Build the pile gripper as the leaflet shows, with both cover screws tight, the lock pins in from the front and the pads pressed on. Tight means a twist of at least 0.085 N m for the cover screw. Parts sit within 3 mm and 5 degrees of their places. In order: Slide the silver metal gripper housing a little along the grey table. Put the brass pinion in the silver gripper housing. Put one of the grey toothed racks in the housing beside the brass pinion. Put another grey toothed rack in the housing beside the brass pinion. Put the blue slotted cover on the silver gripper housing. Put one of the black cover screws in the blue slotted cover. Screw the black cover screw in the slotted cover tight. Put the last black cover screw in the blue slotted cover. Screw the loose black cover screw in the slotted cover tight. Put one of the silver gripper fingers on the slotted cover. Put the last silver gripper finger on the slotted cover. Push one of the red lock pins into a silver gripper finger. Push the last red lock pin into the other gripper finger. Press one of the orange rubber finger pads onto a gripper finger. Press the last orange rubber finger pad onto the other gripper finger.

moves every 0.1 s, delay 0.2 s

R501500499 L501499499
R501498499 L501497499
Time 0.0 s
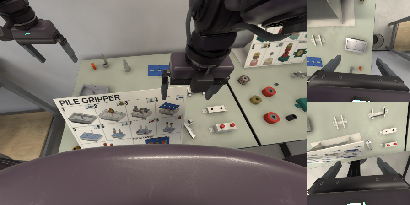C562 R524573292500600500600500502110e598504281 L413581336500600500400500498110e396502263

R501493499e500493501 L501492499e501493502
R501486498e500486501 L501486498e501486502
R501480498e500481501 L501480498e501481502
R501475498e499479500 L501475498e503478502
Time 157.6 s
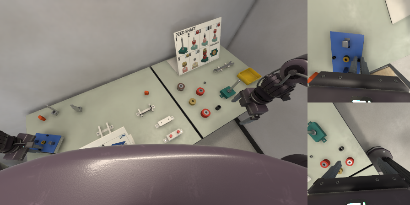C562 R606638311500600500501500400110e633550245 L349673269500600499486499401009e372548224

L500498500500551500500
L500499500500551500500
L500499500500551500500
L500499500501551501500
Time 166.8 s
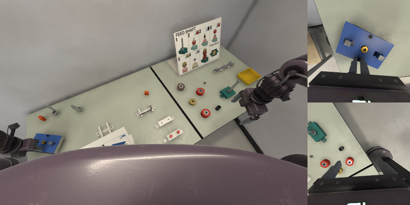C562 R606638311500600500501500400110e633550245 L349673269500600500600500507009e372545228

hold
hold
L501498499500500500514
L501498498500501500513
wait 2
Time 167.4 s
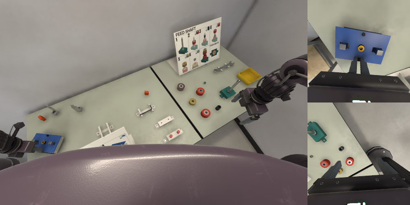C562 R606638311500600500501500400110e633550245 L349673269500600500600500498009e372545228

hold
L501499499500496500500
L501500500500478500500
L500500500500459500500
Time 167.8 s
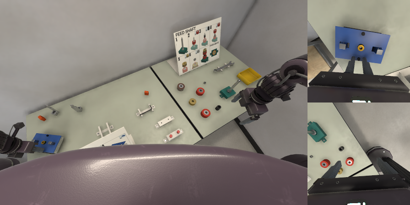C562 R606638311500600500501500400110e633550245 L349673269500600500600500498022e371544228

L500499500500451500500
L500499500500449500500
L500499499500449501500
L500499499500449501500
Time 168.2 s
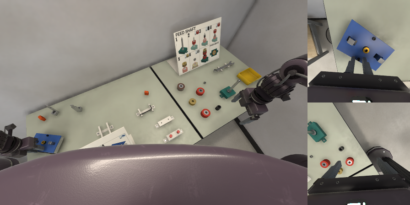C562 R606638311500600500501500400110e633550245 L349673269501600500584500555022e371545228

L501499499500449500500e500503496
L501499499500449500500
L500499500500449500500
L501500499500449500500
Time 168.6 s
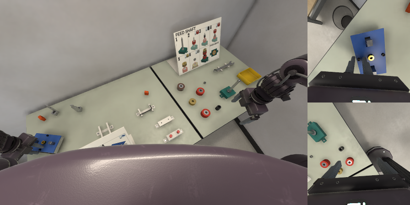C562 R606638311500600500501500400110e633550245 L349673269500600500521500598022e371545226

L501500499500449500500
L501500499500449500500
L501499499500449500500
L501499499500449500500
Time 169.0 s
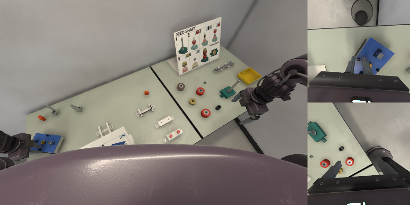C562 R606638311500600500501500400110e633550245 L349673269500600500446500584022e371546226

L500499499500449500500e500504497
L500499500500449500500
L500499499500449500500
L501499498500449500500
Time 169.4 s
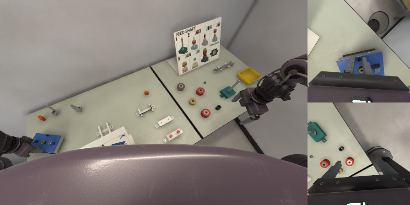C562 R606637311500600500501500400110e633550245 L349672270500600500403500522022e372547225

L501500499500449500500
L501499499500449500500
L501499499500449500500e500504497
Re500496502 L501499499500450500500
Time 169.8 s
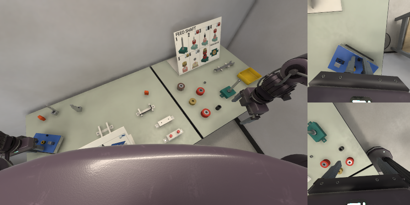C562 R606637311500600500501500400110e633550245 L349672270500600500415500448022e372547224

Re500495502 L500499500500450500500e500504498
L500500499500452500478
L500500499500470500500
L500499498500489500500
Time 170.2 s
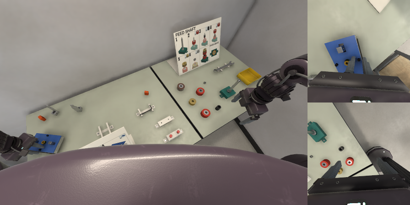C562 R606638311500600500501500400110e633550246 L349673270500600500475500403022e372549223

hold
hold
hold
L500499499500504500500
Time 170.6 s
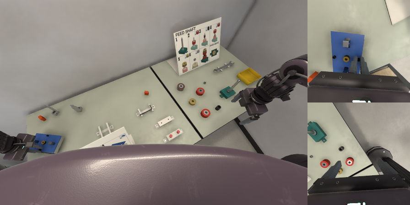C562 R606638311500600500501500400110e633550245 L349673269500600500493500400008e372549223

L500499499500522500500
L500499499500541500500
L500499499500550500500
L500499499501551500500
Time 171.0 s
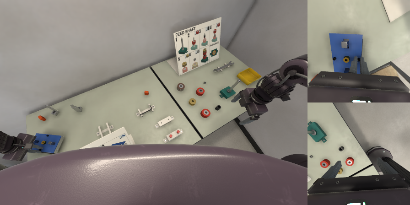C562 R606638311500600500501500400110e633550245 L349673269500600500470500405008e372549223

L500500500501551500500
L500500499500551501500
L500500499500551501500e499501500
L500500499500551500500
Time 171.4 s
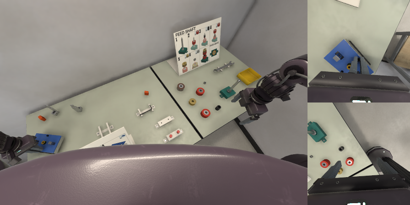C562 R606638311500600500501500400110e633550246 L349673269500600500412500453008e371547225

L500500499500551500500
L501500499500551500500
L501499500500551500500
L501499500500551500500
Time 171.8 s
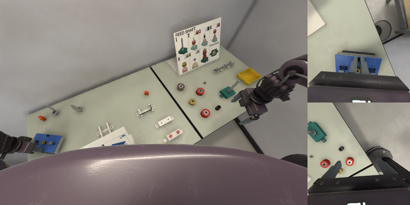C562 R606638311500600500501500400110e633550246 L349673269500600500404500528008e371547225

L501499500500552500500
L501500500501552500500
L501500499501551500500
L500500499500551500500
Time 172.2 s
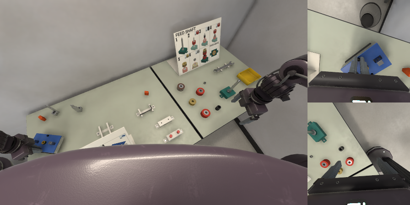C562 R606638311500600500501500400110e633550246 L349673269500600500451500587009e371546226

L500500499500551500500e500500500
L500500499500551500500
L501500499500551500500
L500500499500551500500
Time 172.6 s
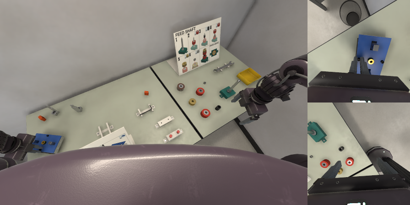C562 R606638311500600500501500400110e633550245 L349673269500600500526500597008e371545227

L500500499500552500500
L501500499500552500500
L501499499500551500500
L501499499500547500500e500500498
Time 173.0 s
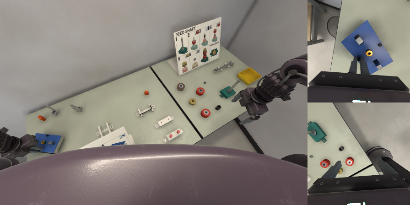C562 R606638311500600500501500400110e633550245 L349673269500600500586500550009e371544228

L500499499501530500500
hold
L501499499500502500500
hold
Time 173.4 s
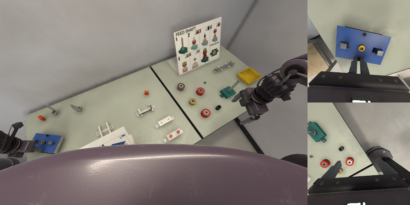C562 R606637311500600500501500400110e633550245 L349673269500600500600500498009e372544227

L501499499500500500515
L501499499500500500513
hold
hold
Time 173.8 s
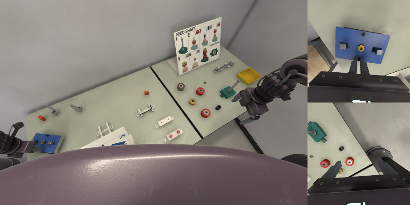C562 R606637311500600500501500400110e633550245 L349673269500600500600500498009e372544227

hold
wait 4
L500500500
L500501500
hold
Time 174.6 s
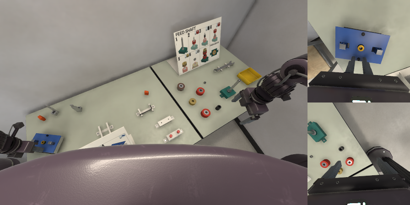C562 R606638311500600500501500400110e633550245 L349673269500600500600500498022e371544228

hold
hold
L500493499
L500488500500498500503
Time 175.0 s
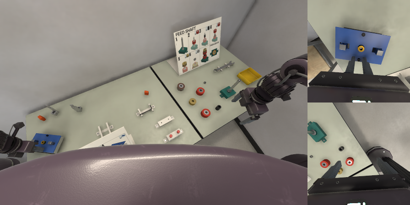C562 R606638311500600500501500400110e633550245 L349673269500600500600500498022e371544228

L501490501500490500500
L501493503500481500500
L502495505500472500500
L502496508500466500500
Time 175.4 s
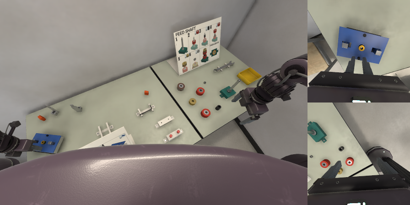C562 R606638311500600500501500400110e633550245 L349669270500600500599500513025e372543226

L502497509500464500500
L502498510500463500500
L501498510500463500500
L500498510500463500500
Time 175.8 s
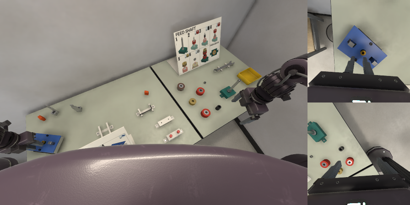C562 R606638311500600500501500400110e633550245 L349668275500600500579500562025e371544227

L501498510500463500500
L503500509500462500500
L503500510500462500500
L503500511500463500500
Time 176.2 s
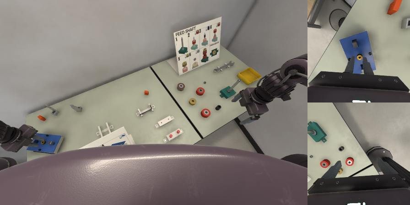C562 R606637311500600500501500400110e633550245 L350668279500600500533500594025e371546229

L502500511500463500500
L501500511500463500500
L501500510500464500500
L501501508500466500500
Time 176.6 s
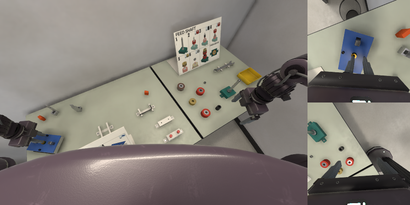C562 R606638311500600500501500400110e633550245 L350668284500600500477500597025e371549232

L501501506500472500500
L501501504500478501500
L501501503500485501500
L501501502500491500500
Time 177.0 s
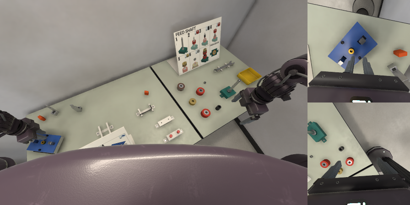C562 R606637311500600500501500400110e633550245 L351669288500600500438500578025e371550234

L500501500
L500500499500499500500
hold
hold
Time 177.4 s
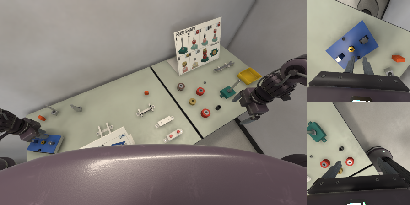C562 R606637311500600500501500400110e633550245 L351669288500600500431500573025e371551235

L501503499
L501508499
L501508499
L500505498
L500502498
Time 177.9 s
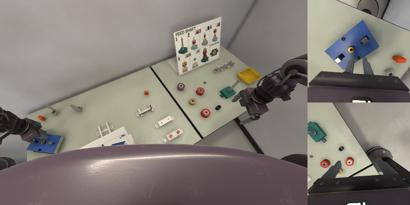C562 R606638311500600500501500400110e633550245 L351672288500600500431500573025e371552236

hold
hold
L501499499500500500475
hold
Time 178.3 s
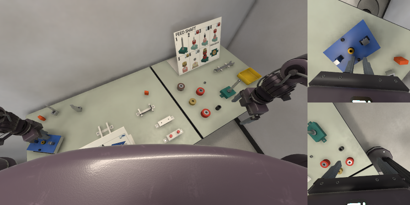C562 R606637311500600500501500400110e633550245 L351673288500600500431500573025e371552236

hold
hold
hold
hold
hold
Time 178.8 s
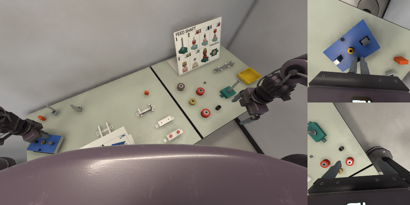C562 R606637311500600500501500400110e633550245 L351673288500600500431500573009e371552236

hold
L501500499500512500500
L500500499500534500500
L500500499500550500500
L501500499500554500500
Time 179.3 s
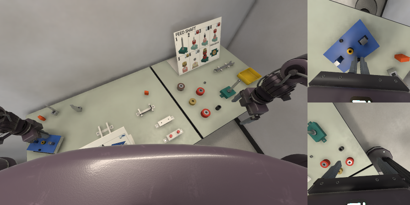C562 R606638311500600500501500400110e633550245 L350673288500600500450500587009e371552237

L501500499500554500500
L501500498500555500500
L501500499500543500500
L500500499500520500500
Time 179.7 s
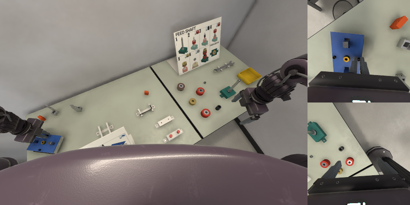C562 R606638311500600500501500400110e633550245 L351673288500600500530500595009e371552236

L500500499
L500500499500501500500
hold
hold
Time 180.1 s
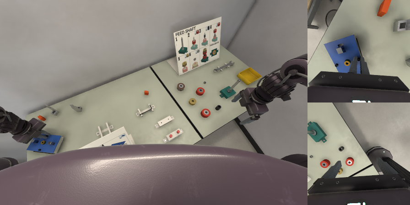C562 R606638311500600500501500400110e633550245 L351673288500600500546500589009e371552237

L500500499500523500500
L500500499500545500500
L500500499500553500500
L501500499500550500500
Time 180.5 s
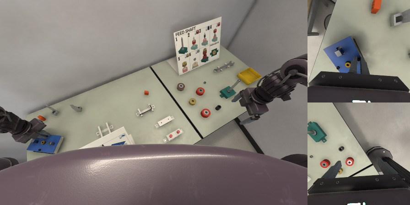C562 R606638311500600500501500400110e633550245 L351673288500600500573500568009e371552237

L501500499500531500500
L501500499500512500500
hold
hold
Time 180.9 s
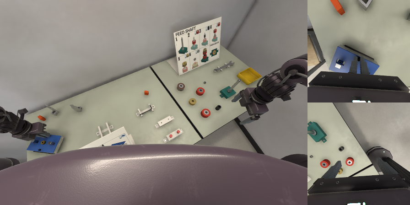C562 R606638311500600500501500400110e633550245 L351673288500600500596500527008e371552237

L500500499500500500514
hold
hold
hold
hold
